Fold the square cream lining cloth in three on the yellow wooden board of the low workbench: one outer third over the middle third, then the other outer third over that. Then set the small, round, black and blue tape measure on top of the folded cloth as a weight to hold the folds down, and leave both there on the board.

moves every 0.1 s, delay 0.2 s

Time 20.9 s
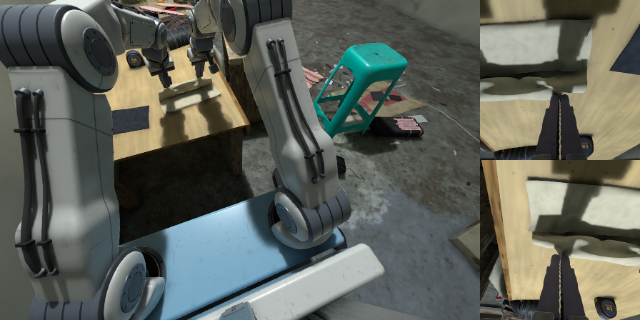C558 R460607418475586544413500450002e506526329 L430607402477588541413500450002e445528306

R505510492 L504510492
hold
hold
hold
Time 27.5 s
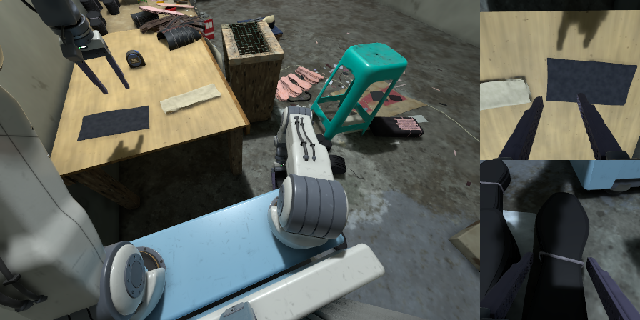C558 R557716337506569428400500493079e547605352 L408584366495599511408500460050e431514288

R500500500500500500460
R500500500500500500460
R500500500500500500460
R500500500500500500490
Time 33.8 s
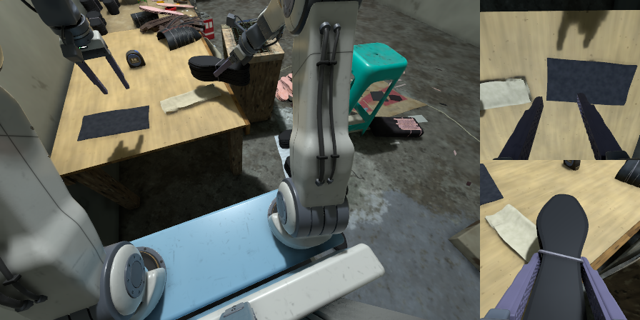C558 R479597413435570529542501591055e527521329 L408584366495599511408500460050e431514288

R429501532501511501500
R429501532501511500500
R430502532501511501500
R434506531501511500500
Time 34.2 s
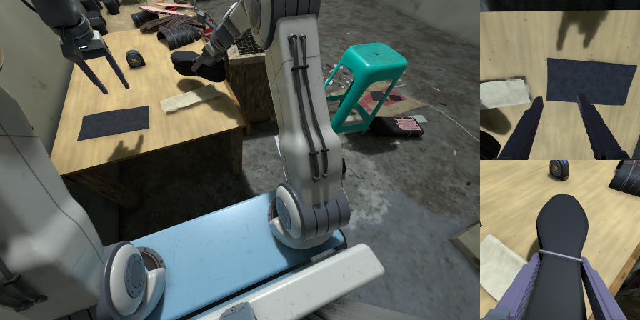C558 R458598424439570537553501585055e515528334 L408584366495599511408500460050e432514288

R440511530501511501500
R451520526502509500500
R462526523502507501500
R474527518502505500500
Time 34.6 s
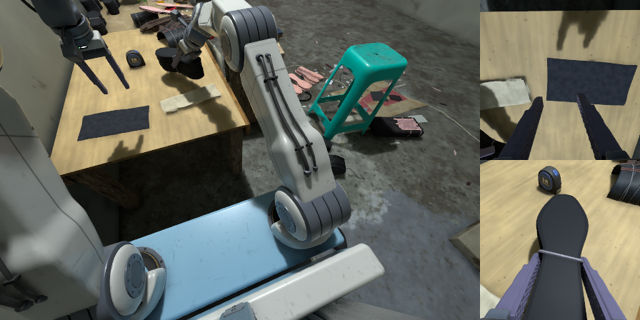C558 R437600433444571543562501578055e503542340 L408584366495599511408500460050e432514288

R483525514501504500500
R491520509
R495515505
R498509502
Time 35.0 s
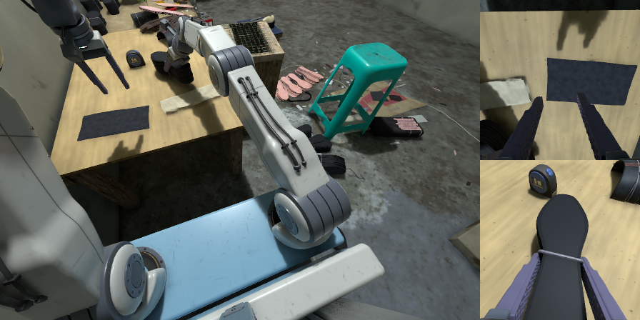C558 R427608439447570548567500574055e495559344 L408584366495599511408500460050e432514288

R499504501501500501500
hold
hold
hold
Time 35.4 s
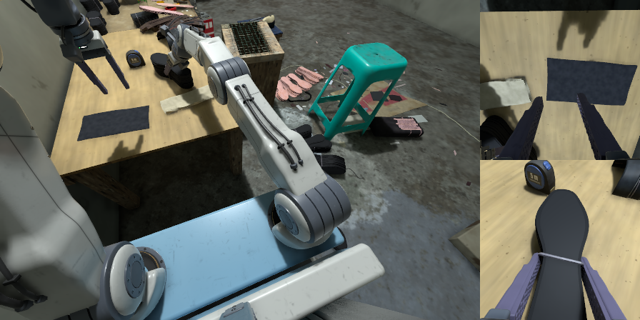C558 R426613441448570549568500573055e494564345 L408584366495599511408500460050e431514288

hold
R500501500501500500521
hold
hold
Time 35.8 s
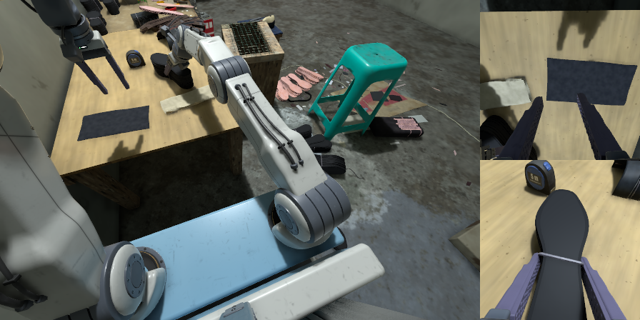C558 R426613441447570549568500573055e494563345 L408584366495599511408500460050e431514288

R500501500
hold
R501500499
R502500497501500502500
R504499494503499504500
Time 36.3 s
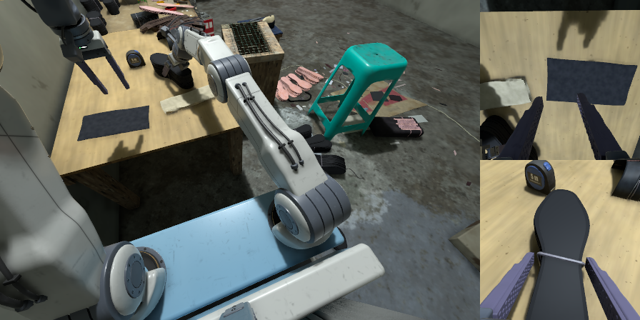C558 R426613441447569549568500573076e494563345 L408584366495599511408500460050e431514288

R507499492505499506500
R509499489506499507500
R512499489506501507500
R513499489506501507500
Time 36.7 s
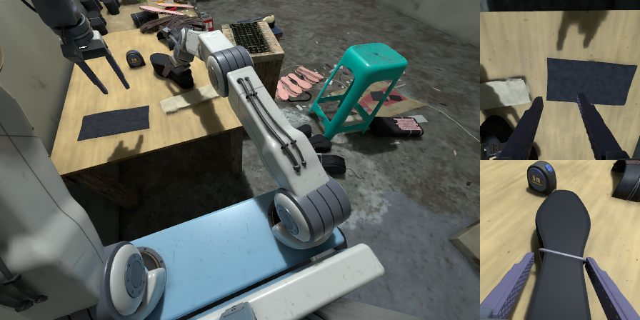C558 R427613439445566550568500574076e496556343 L408584366495599511408500460050e431514288

R514500490506501507500
R513501490506500507500
R514500490507501507500
R514499489508501507500
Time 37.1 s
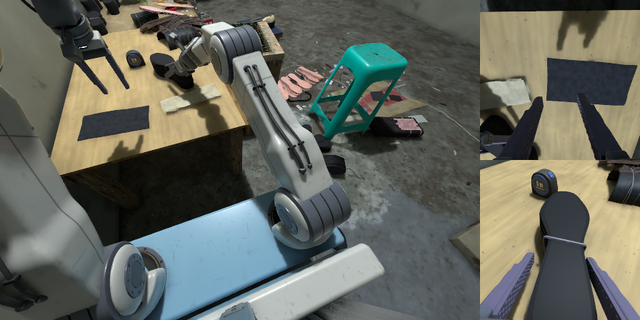C558 R430612436440558555568501574076e499546340 L408584366495599511408500460050e431514288

R516499487509501508500
R518498486510501510500
R520498486511501511500
R518497488510501510500
